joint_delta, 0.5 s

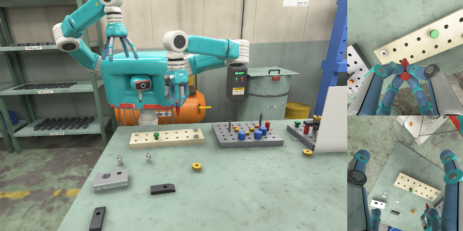R joints 121 21 -53 73 113 -115 -1, 353 40 322, 0 0 -100, 0 100 0, 126, tips 0 -73 123, 72 0 123, 0 72 123, -72 0 123. L joints 90 73 -63 104 -75 100 1, 450 296 161, 0 0 -100, 61 -80 0, 10, tips 0 11 123, 11 0 122, 0 -12 122, -12 0 123. Torso joints 358. Base. Camera 1156 452 395, -91 -22 -36, -22 97 -4

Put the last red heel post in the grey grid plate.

R500500500500500500501500 L441673522529527496484490t500484491i481500488m500522486r523500486 B500500500
